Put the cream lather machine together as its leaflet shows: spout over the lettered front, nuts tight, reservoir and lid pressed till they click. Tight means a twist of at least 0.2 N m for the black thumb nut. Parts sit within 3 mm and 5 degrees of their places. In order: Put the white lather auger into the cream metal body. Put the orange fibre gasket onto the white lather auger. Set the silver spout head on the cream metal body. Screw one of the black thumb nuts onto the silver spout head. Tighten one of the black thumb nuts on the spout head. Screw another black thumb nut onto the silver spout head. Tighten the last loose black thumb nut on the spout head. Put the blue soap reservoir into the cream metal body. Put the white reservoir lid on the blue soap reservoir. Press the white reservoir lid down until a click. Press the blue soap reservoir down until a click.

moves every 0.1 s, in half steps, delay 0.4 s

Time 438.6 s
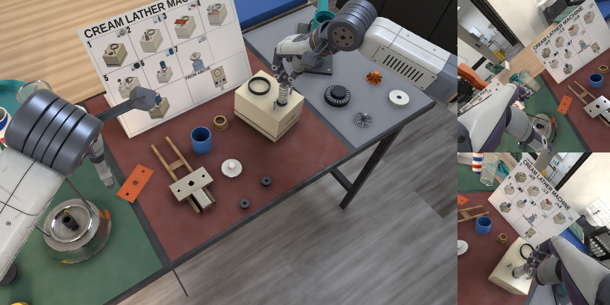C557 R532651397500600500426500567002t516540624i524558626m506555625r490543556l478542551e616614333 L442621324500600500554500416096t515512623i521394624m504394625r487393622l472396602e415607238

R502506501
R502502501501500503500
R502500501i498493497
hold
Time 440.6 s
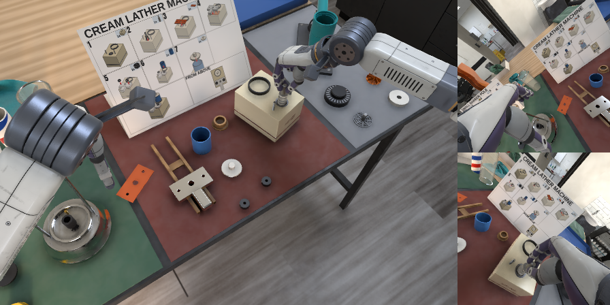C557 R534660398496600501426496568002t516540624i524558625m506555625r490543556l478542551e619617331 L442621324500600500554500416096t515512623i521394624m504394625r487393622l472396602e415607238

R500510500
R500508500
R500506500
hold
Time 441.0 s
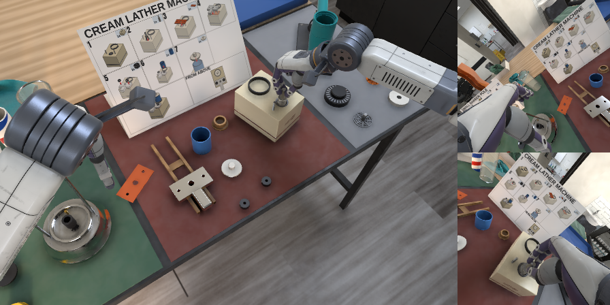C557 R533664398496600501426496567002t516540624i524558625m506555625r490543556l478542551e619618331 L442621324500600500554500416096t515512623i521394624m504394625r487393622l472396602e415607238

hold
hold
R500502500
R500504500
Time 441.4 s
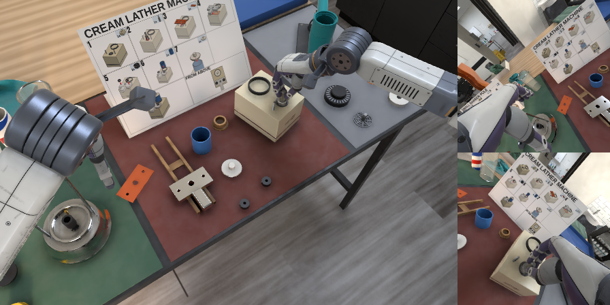C557 R534665398495600501426496568002t516540624i524558625m506555625r490543556l478542551e619619331 L442621324500600500554500416096t515512623i521394624m504394625r487393622l472396602e415607238

R498506499
R498506499
R500506500
R500506500
R500506500
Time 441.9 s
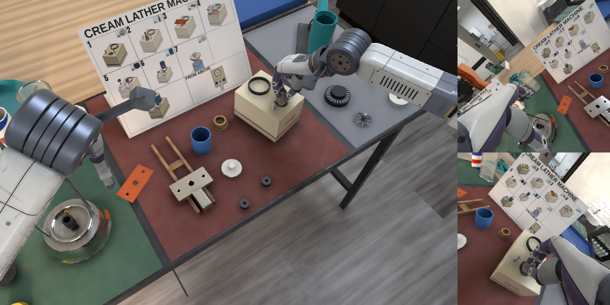C557 R533666398495600501426496568002t516540624i524558625m506555625r490543556l478542551e619619331 L442621324500600500554500416096t515512623i521394624m504394625r487393622l472396602e415607238

hold
hold
Rt500507498i498494498m500497499
Rt500502499i499498499m500499499
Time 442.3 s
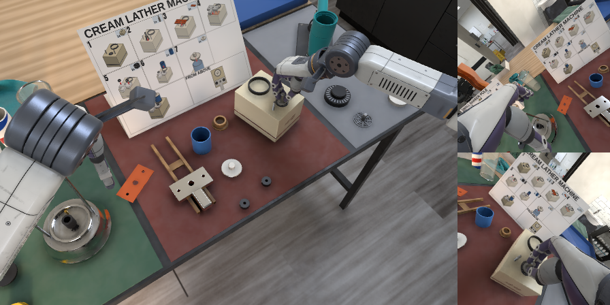C557 R533667397496600501426496568002t516540624i524558625m506555625r490543556l478542551e619619331 L442621324500600500554500416096t515512623i521394624m504394625r487393622l472396602e415607238

Rt500499500i500501500m500501500
Rt500497500i501503500m500504500
Rt500495500i500505500m500506500
Rt500486500i500514500m500516500r500500503l500498504
Ri500511500m500512500r500499504l500499503
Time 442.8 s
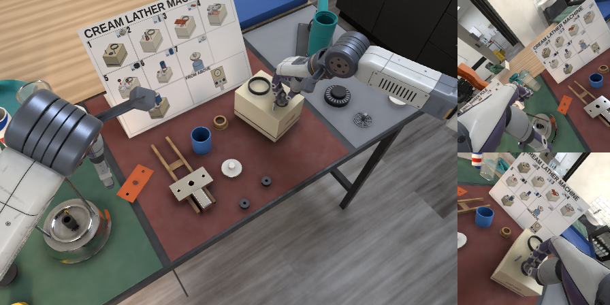C557 R533668397496600501426496568003t516539624i524559625m506555625r490543556l478542551e619619331 L442621324500600500554500416096t515512623i521394624m504394625r487393622l472396602e415607238

Ri500504500r500498507l501498506
Rm501501500r500499504l501499503
Rr500501503l500500503
Rr500500502l500500502
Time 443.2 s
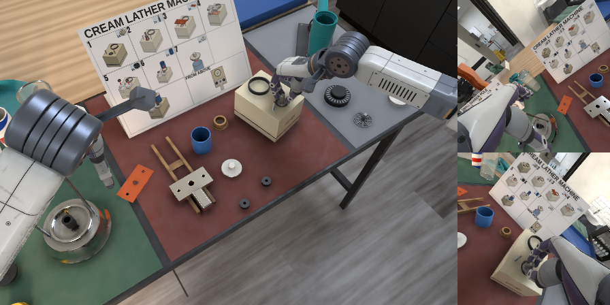C557 R533668397496600501426496568011t516535624i524563625m506560625r490543556l478542551e619619331 L442621324500600500554500416096t515512623i521394624m504394625r487393622l472396602e415607238

Rr500500502
hold
Rr500499501l500500501
Rr500499501
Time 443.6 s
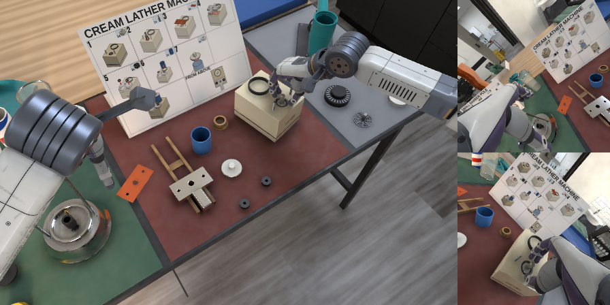C557 R533668398496600501426496568031t515524624i524569625m506570625r490542563l478540557e619619331 L442621324500600500554500416096t515512623i521394624m504394625r487393622l472396602e415607238

hold
R500490500r500500501l501500501
R500478500r500500501
R499466497
R498458495
R489456490499498497500
R483460485498498495500
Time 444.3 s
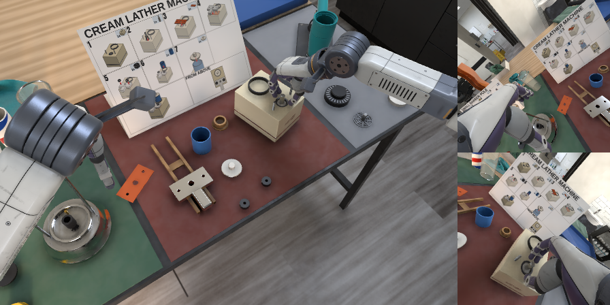C557 R533668397496600501426496568031t515524624i524569625m507570625r490540565l478540559e619619331 L442621324500600500554500416096t515512623i521394624m504394625r487393622l472396602e415607238

R480470482498498495500
R479476483500498496500
R485482486
R491486491499500497500e494488504
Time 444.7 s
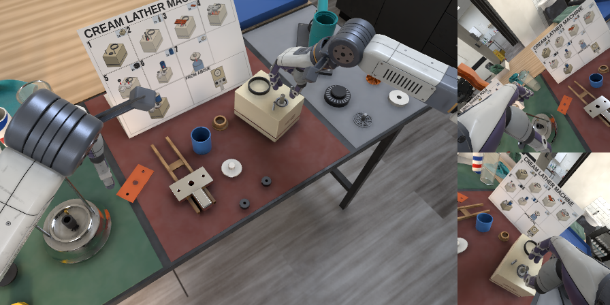C557 R532659396496600501426497567031t515524624i524569625m507570625r490540566l479539560e619617331 L442621324500600500554500416096t515512623i521394624m504394625r487393622l472396602e415607238

R495494496
hold
hold
hold
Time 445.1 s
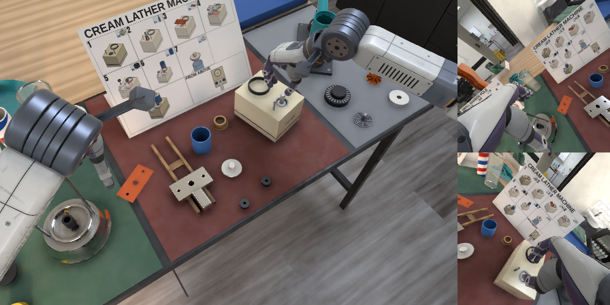C557 R528653393499600500425499566031t515524624i524569625m507570625r490540566l479539560e616615333 L442621324500600500554500416096t515512623i521394624m504394625r487393622l472396602e415607238

hold
Rt499496501i499505502m499496498
Rt499486502i497517503m498483487
Rt499473501i496528501m499474467
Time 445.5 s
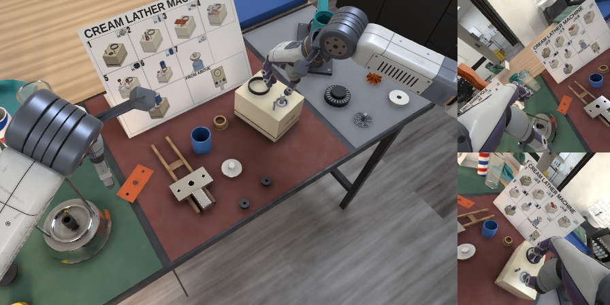C557 R528652392500600500425500566031t515524624i524569625m507570625r490540566l479539560e616614333 L442621324500600500554500416096t515512623i521394624m504394625r487393622l472396602e415607238

Rt500470498i493529497m500481462
Rt501478496i494519495m501492466
Rm501498484
Rm501498493
Rm500500496
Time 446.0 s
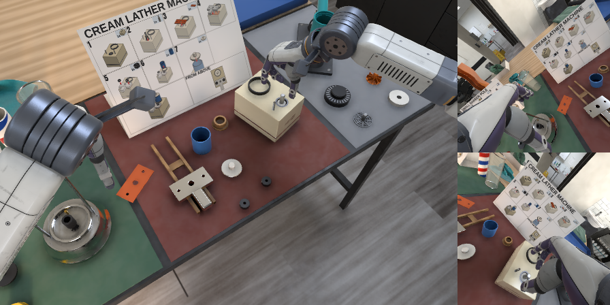C557 R528652392500600500425500566051t514504627i521593628m505547601r490540566l479539560e616614333 L442621324500600500554500416096t515512623i521394624m504394625r487393622l472396602e415607238

Rm500501497
Rt499506502i499497501
R486502493500498500500t500516501i499488501 L494492493
R468506485500496500500t500516498 L486484482
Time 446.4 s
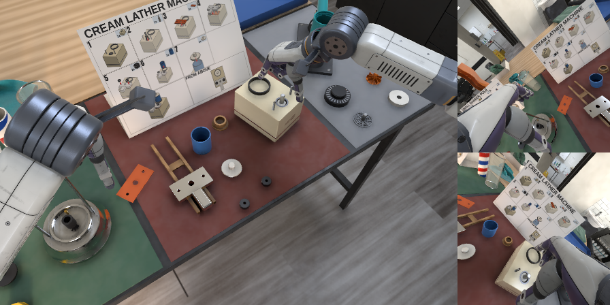C557 R528652392500600500425500566069t515488623i516602625m506542577r490540566l479539560e616614333 L442621324500600500554500416096t515512623i521394624m504394625r487393622l472396602e415607238

R446514474500494500500t500512496i500491497 L475472473
R429518468500494500500t500505495i500494492 L467464462
R419520466500492500500t500503495 L461458457
R421518467500492500500t500503501i500499501e448506515 L461458457
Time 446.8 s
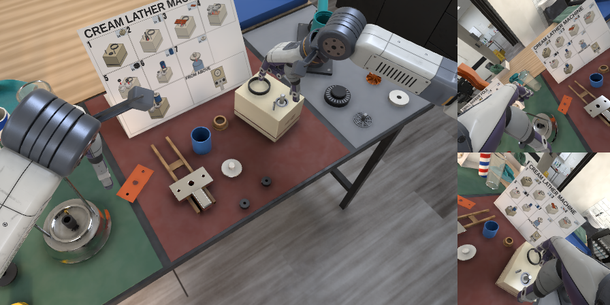C557 R527652392500600500425500566061t515494624i515597626m506543574r490540566l479539560e615614333 L442621323500600500554500416096t515512623i521394624m504394625r487393622l472396602e414607238

R421516467500492500500t499500499i500500498 L463458456
R423514466502492501500t500500499 L465458457
R424516464502492501500t498500497 L463458458
R424518464500492500500t500500498i500501499 L463458460
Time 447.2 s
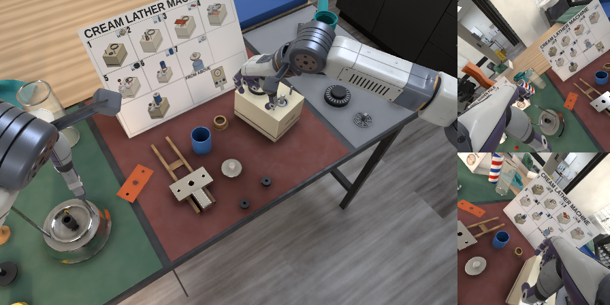C557 R511657384500600499421500561041t515508618i515585619m506543574r490540566l479539560e606617336 L434612314500600500554500416096t515512623i521394624m504394625r487393622l472396602e411604231

R420518464500492500500 L466464464
R417516465500492500500e430504502 L472470467e490476464
R419518466500494500500 L479478474e492472465
R420520464500494500500 L484484482
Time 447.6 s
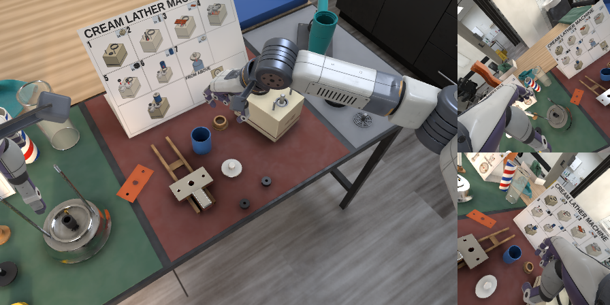C557 R496659378500600500418500557041t515508618i515585618m506543574r490540566l479539560e594618338 L427604306500600500554500416096t515512623i521394624m504394625r487393622l472396602e408601223

R424528464500492500500 L491492491
R425532467 L496496498
R427538467502494501500e436512485
R427540467502494501500
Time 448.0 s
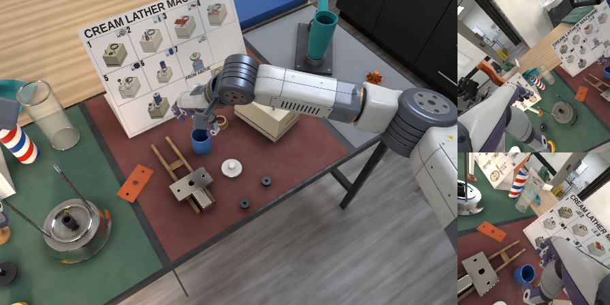C557 R476664369500600500415501552041t515508617i515585618m506543574r490540566l479539560e579620339 L421597298500600500554500416096t515512623i521394624m504394625r487393622l472396602e406597216

R429538468500494500500
R428540470500496500500
R431542472502496501500
R436546472501494503500
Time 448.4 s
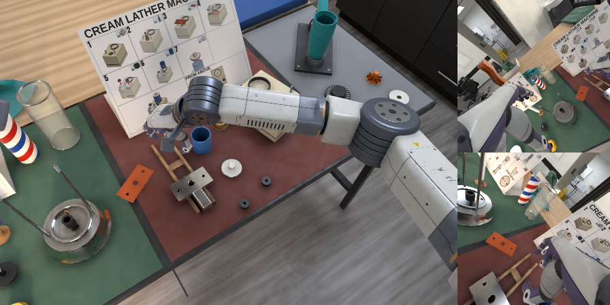C557 R462670362501600500412501548041t515508617i515585618m506543574r490540566l479539560e565623336 L420596298500600500554500416096t515512623i521394624m504394625r487393622l472396602e406596215

R449546478
R464544483
R481540489
R490534493
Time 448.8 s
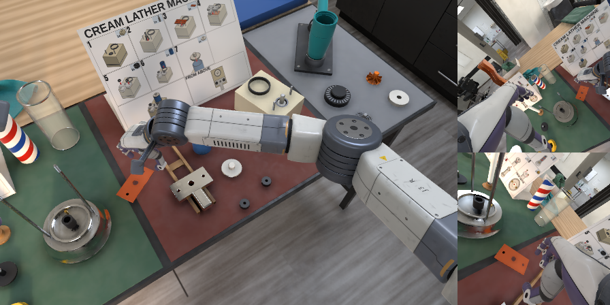C557 R445680355501600500410501544041t515508617i515585618m506543574r490540566l479539560e549627330 L420597298500600500554500416096t515512623i521394624m504394625r487393622l472396602e405596215

R498522499
hold
R500500500
hold
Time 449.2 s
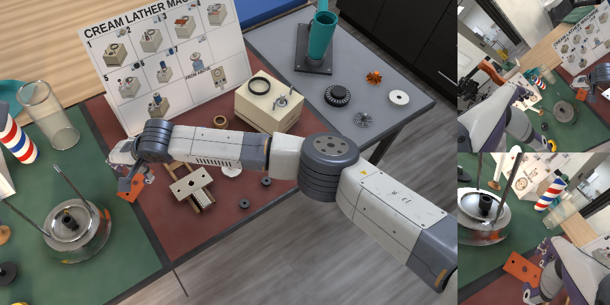C557 R438689351500600500410500543041t515508617i515585618m506543574r490540566l479539560e540631324 L420597298500600500554500416096t515512623i521394624m504394625r487393622l472396602e405596215

Rt500502498i500497496
R500502500t500504497i500498500
R500504500t500505500i500495500m500500499r500500499l500500499e497494501
R500508500t500502496i500498497m500501500r500499500l500499500
R499510502t500502500i500497498m500500499r500500499
R500514500t501505500i501495499m500500497r500500497l500500498
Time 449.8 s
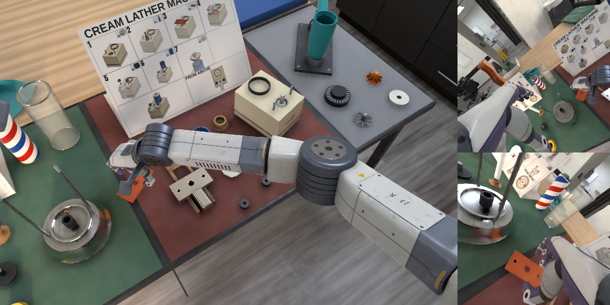C557 R438691351500600500410500543040t515509617i515584617m506543574r490540566l479539560e540633323 L420597298500600500554500416096t515512623i521394624m504394625r487393622l472396602e405596215

R498514499t500499498i500502499m500499500r500501500l500501500
R500512500t500501499i500499499
R500510500t500504498i500496498m500500498r500500499l500500498
R500508500t500498500i500502500m500501501r500500501l500499501
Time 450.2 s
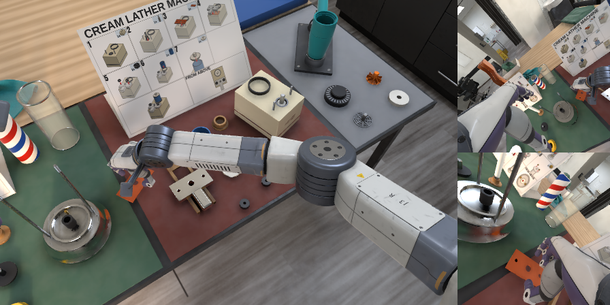C557 R438693351500600500410500543034t515513614i515580614m506544574r490540566l479539560e539633322 L420597298500600500554500416096t515512623i521394624m504394625r487393622l472396602e405596215

R500506500t500497498i500504498
Ri500505499r500500502l500500502
Rm500500501
hold
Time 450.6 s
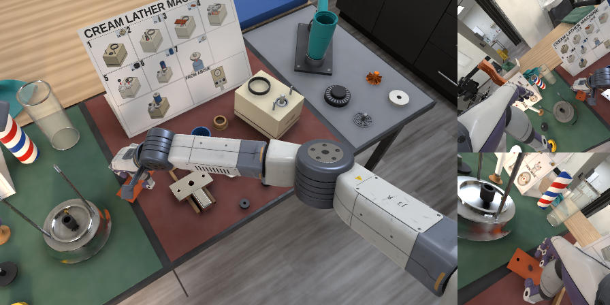C557 R437696351500600500410500543028t515517612i515576613m506543572r490541564l479539558e539634322 L420597298500600500554500416096t515512623i521394624m504394625r487393622l472396602e405596215

hold
R500502500
R500506500
R500506500
R500506500
R500508500
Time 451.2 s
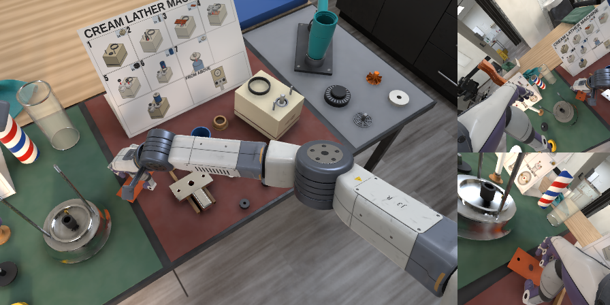C557 R437696351500600500410500543035t515512611i515581612m506544574r490540566l479539560e539634321 L420597298500600500554500416096t515512623i521394624m504394625r487393622l472396602e405596215

R498508499
R500506500
hold
hold
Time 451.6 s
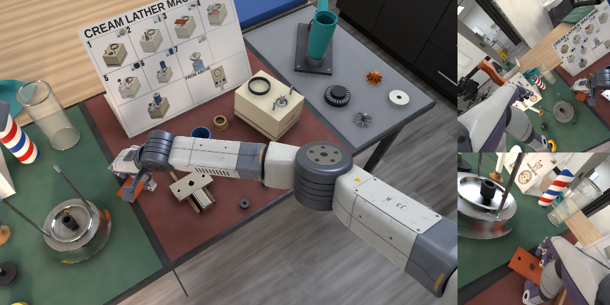C557 R437698351500600500410500543035t515512611i515581612m506544575r490540566l479539560e538635321 L420597298500600500554500416096t515512623i521394624m504394625r487393622l472396602e405596215

R500506500t502505496i501495495
R500508500
R499506502t501504497i500496497
Rt500505499i500495500
Rt500502500i500499500
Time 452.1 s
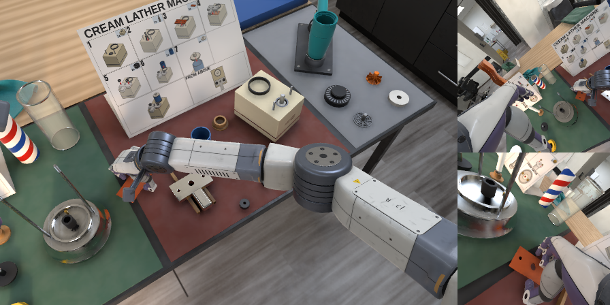C557 R437698351500600500410500543035t515513610i515581612m506544575r490540566l479539560e538635321 L420596298500600500554500416096t515512623i521394624m504394625r487393622l472396602e405596215

Rt500504499i500496499m500500497r500500498l500500498
R500502500r500500497l501500497
Rt500505499i501495499m500500497
Rm500500497r500500497l501501497
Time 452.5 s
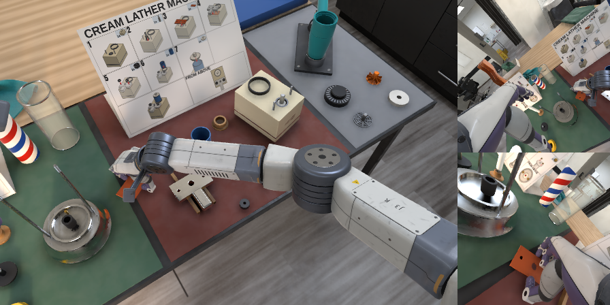C557 R437699351500600500410500543028t516517607i516576608m506544575r490540566l479539560e538635320 L420597298500600500554500416096t515512623i521394624m504394625r487393622l472396602e405596215

Rm500500497r500500497
Rm500500497l500500498
Rm500500497r500500497l500500498
hold
Rm500500497r500501498l500501498
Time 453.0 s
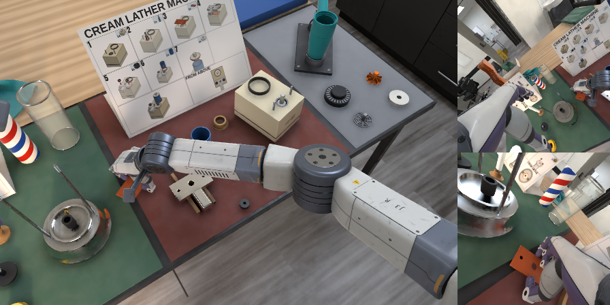C557 R437699351500600500410500543028t516518607i516577608m506544571r490540563l479539557e538635320 L420596298500600500554500416096t515512623i521394624m504394625r487393622l472396602e405596215

hold
R500498500
R500494500m500501499r500501499l500501499
R500488500
R500484500
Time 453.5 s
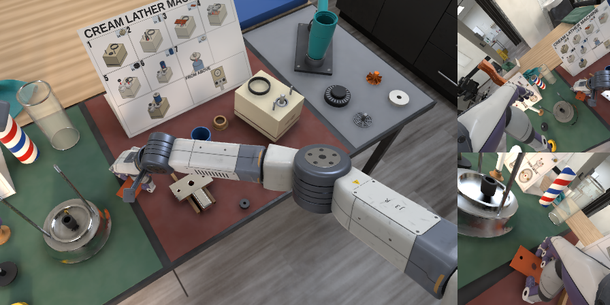C557 R437699351500600500410500543028t516518607i516577608m506544566r490541559l479540553e538635320 L420596298500600500554500416096t515512623i521394624m504394625r487393622l472396602e405596215

R500482500
R500480500
R500480500
R502482501
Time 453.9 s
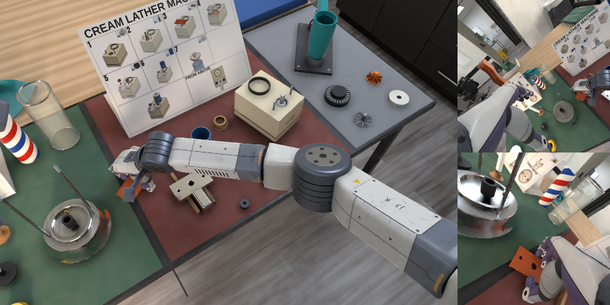C557 R437698351500600500410500543028t516518607i516577608m506545564r490542558l479541552e538635321 L420597298500600500554500416096t515512623i521394624m504394625r487393622l472396602e405596215

R502482501
R500482500
hold
hold
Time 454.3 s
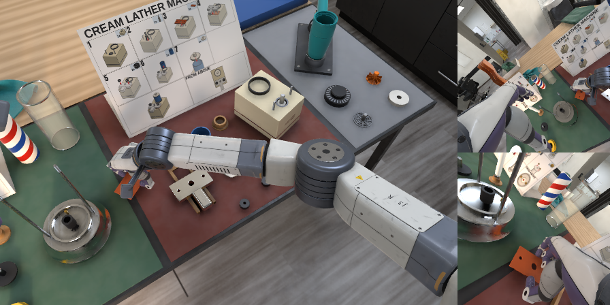C557 R437694351500600500410500543028t516518607i516577608m506545564r490542558l478542552e539633322 L420597298500600500554500416096t515512623i521394624m504394625r487393622l472396602e405596215

hold
R505488503
R513474506497502501500
R523458509496502503500
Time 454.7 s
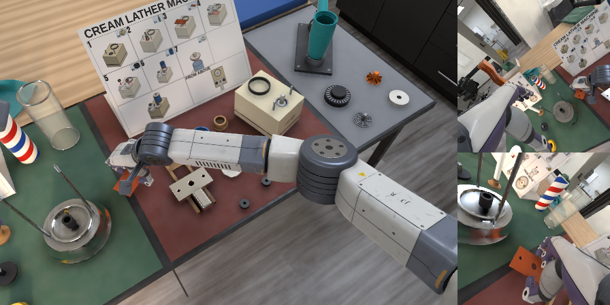C557 R438691351500600500410500543028t516518607i516577608m506545564r490542558l478542552e540632323 L420596298500600500554500416096t515512623i521394624m504394625r487393622l472396602e405596215

R531450510496502503500e539478530
R531446515496504503500
R527446517496504503500
R528448516494504504500
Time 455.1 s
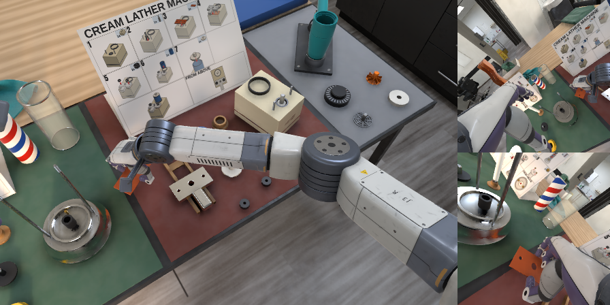C557 R439688352499600499410500544028t516518607i516577608m506545564r490542558l478542552e541631324 L420597298500600500554500416096t515512623i521394624m504394625r487393622l472396602e405596215

R532452515
R542462518497504501500
R548474521497504501500
R551484524500504500500e550490517
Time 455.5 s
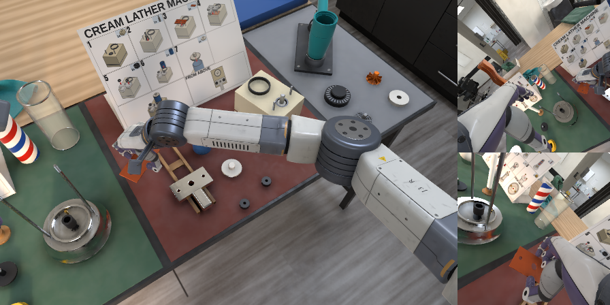C557 R445677355497600497411499546028t516518607i516577608m506545564r490542558l478542552e550627330 L420597298500600500554500416096t515512623i521394624m504394625r487393622l472396602e405596215

R553490528500506500500
R553490528
R554490526498504499500
R554490526500506500500
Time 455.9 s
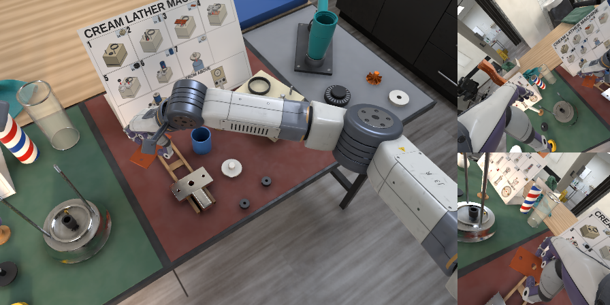C557 R452669358495600495413498549028t516518607i516577608m506545564r490542558l478542552e559624334 L420597298500600500554500416096t515512623i521394624m504394625r487393622l472396602e405596215

R556490527500506500500
R556490527500504500500
R558490528500504500500e548488505
R558490528498506499500
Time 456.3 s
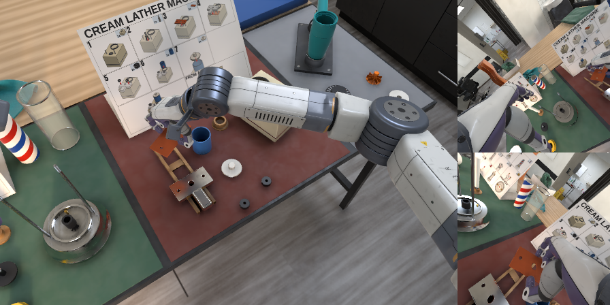C557 R464666364495600495414498551028t516518607i516577608m506545564r490542558l478542552e569623337 L420597298500600500554500416096t515512623i521394624m504394625r487393622l472396602e405596215

R558488528
R558488528500504500500
R558488528500506500500
R556488527
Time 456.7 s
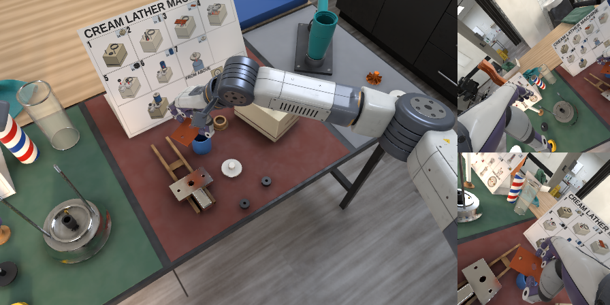C557 R477664370495600496417498555028t516518607i516577608m506545564r490542558l478542552e580622338 L420597298500600500554500416096t515512623i521394624m504394625r487393622l472396602e405596215

R556488527501504498500
R556488527501506498500
R558490528500506500500
R558494528500504500500
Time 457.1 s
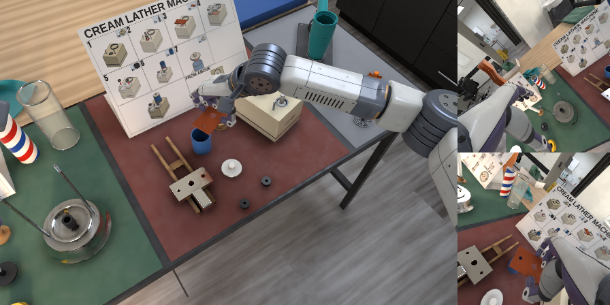C557 R490661376494600495419498559028t516518607i516577608m506545564r490542558l478542552e591621338 L420597298500600500554500416096t515512623i521394624m504394625r487393622l472396602e405596215

R558498528498504499500e539490492
R558500528498506499500
R558502528500506500500
R558504528500504500500
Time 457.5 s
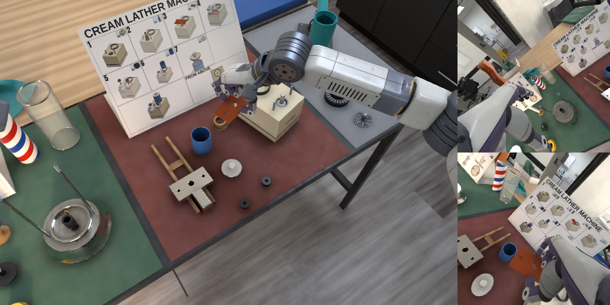C557 R502659382495600496421498562028t516518607i516577608m506545564r490542558l478542552e600620337 L420597298500600500554500416096t515512623i521394624m504394625r487393622l472396602e405596215

R559504530500504500500
R559504530500506500500
R556506527500506500500
R543512521
